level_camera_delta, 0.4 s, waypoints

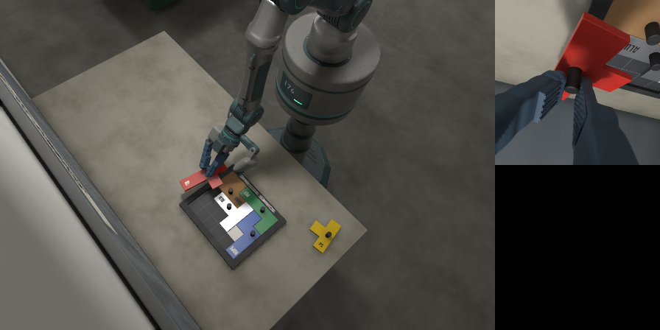R -53 991 469, -44 78 -44, 68 -3 -74, 14. Base. Camera 1103, 7 89 45, 100 -7 0

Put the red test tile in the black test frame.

R505501463499449500486
